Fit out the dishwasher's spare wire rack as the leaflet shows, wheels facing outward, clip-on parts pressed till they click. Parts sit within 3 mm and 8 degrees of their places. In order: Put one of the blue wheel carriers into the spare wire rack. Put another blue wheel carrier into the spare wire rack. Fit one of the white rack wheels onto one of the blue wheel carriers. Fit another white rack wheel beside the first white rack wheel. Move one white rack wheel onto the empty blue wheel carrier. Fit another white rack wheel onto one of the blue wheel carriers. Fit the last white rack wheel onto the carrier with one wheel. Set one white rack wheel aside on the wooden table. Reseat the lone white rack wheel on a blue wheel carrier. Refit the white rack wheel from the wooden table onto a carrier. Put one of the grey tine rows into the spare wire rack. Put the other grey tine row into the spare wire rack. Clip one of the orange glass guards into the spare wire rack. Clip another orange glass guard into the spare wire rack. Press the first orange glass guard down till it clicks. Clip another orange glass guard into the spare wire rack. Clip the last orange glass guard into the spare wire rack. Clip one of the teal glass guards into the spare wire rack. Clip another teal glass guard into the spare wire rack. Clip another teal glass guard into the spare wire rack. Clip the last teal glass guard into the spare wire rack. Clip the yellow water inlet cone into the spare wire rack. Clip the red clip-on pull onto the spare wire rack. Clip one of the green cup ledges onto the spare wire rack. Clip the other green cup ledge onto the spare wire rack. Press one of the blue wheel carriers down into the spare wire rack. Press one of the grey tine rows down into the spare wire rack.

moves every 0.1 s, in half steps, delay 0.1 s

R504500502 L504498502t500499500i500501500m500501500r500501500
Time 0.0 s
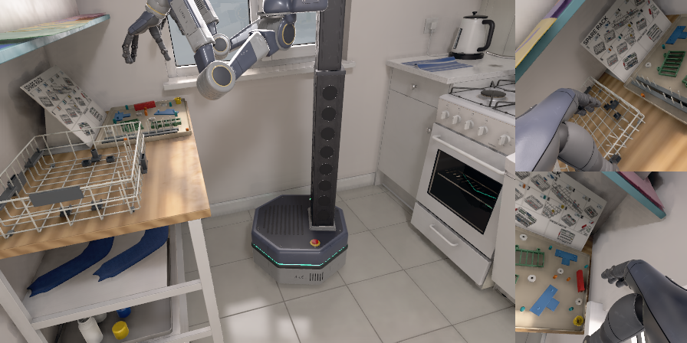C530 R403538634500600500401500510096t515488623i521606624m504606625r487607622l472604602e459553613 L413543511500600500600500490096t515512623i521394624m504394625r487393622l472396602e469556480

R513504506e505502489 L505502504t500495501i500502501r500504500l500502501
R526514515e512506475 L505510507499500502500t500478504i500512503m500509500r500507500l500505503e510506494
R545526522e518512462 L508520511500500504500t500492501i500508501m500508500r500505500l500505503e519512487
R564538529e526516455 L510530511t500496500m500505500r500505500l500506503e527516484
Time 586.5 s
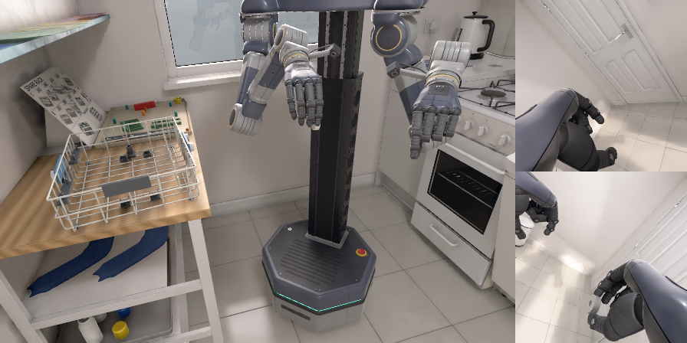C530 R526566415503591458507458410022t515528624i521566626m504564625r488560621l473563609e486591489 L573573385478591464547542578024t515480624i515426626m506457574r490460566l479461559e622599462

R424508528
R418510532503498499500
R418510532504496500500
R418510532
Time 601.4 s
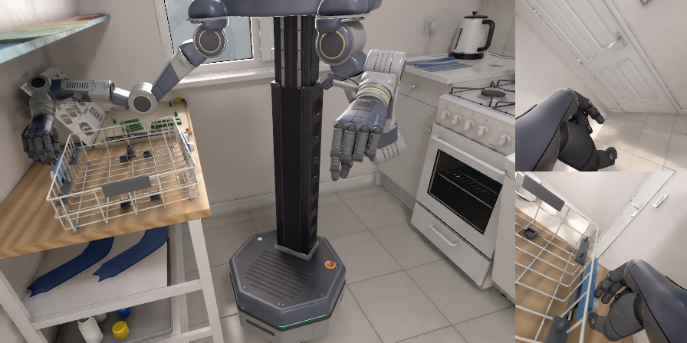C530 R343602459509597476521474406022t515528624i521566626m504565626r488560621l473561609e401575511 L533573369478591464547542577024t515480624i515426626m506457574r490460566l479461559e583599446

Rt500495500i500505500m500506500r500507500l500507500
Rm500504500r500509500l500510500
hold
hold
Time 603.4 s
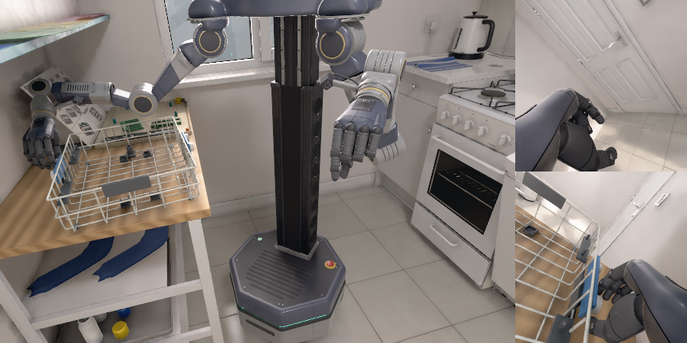C530 R343605459509597476521474406031t515524624i521570626m504570626r488571621l473572609e401576511 L533573369478591464547542577024t515480624i515426626m506457574r490460566l479461559e583599446

Rt500504500i500501500m500496500r500495500l500495500
Rt500499500m500496500r500495500l500495500
Rt501503499i500497499m500501500r500495500l500495500
Rt501511497i499492498m500500499
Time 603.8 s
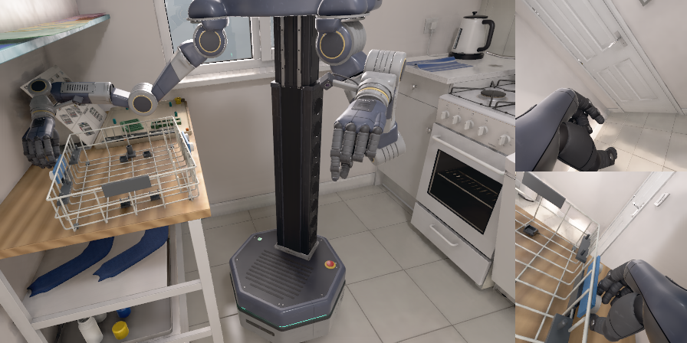C530 R343605459509597476521474406023t515527624i521568625m504563625r488564621l472565609e401576511 L533573369478591464547542577024t515480624i515426626m506457574r490460566l479461559e583599446

Rt502519495i499488498m500498499r500498500
Rt502519494i499488497m500496499
Ri500486496r500499500
Rt503516495i500484495m500498499r500498500l500499500
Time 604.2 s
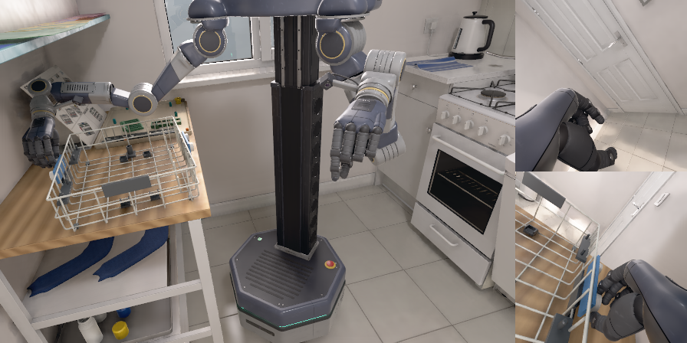C530 R343605459509597476521474406018t514532623i521568626m504562624r488561621l472562609e401576511 L533573369478591464547542577024t515480624i515426626m506457574r490460566l479461559e583599446

Rt503515496
Rm500499500l500499500
hold
hold
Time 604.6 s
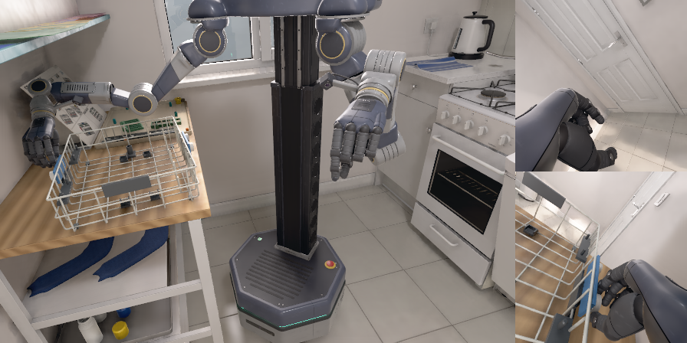C530 R343605459509597476521474406017t513532624i522567626m504560623r488559621l472561609e401576511 L533573369478591464547542577024t515480624i515426626m506457574r490460566l479461559e583599446

R505498503t505516495
R507498503
hold
R505498503
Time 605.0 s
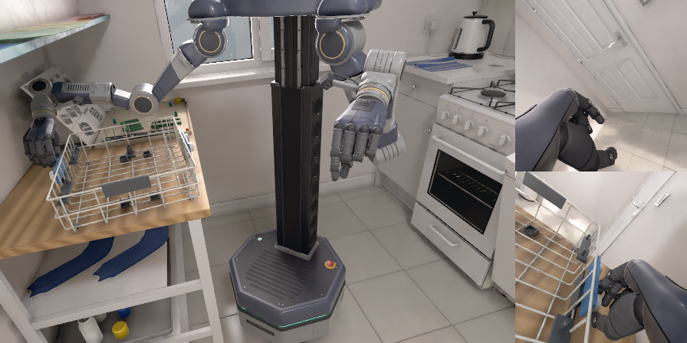C530 R343605459509597476521475406016t513531624i522567626m504559623r488559621l472561609e402576511 L533573369478591464547542577024t515480624i515426626m506457574r490460566l479461559e583599446

R507498503
R507498503
R507498503
R508498502
